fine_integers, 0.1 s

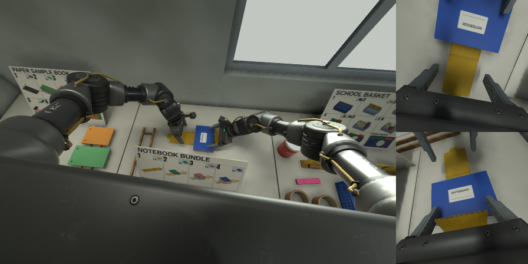R 505 -2 41, -3 71 -70, 100 4 0, 99. L 500 146 57, 1 -20 -98, -100 -4 0, 96. Base. Head 9 62. Camera 113 9 822, 47 7 -88, 15 -99 0
50492,-173,4091,-17111,-17854,-7179,9927,49984,14573,5748,21546,-20782,2180,9632,0,0,0,1487,10813

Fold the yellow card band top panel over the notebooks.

50481,-151,3786,-17157,-17862,-7129,9929,49983,15953,4251,22143,-21349,929,9632,-11,0,-1,1487,10813
